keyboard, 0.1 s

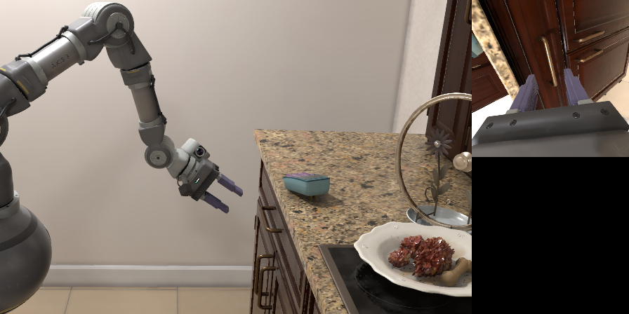R 27 667 1553, 83 56 6, -56 83 -2, 48. Camera 785, 2 33 94, 100 -6 0

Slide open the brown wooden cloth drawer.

> d4 f3 w2 q1 l1
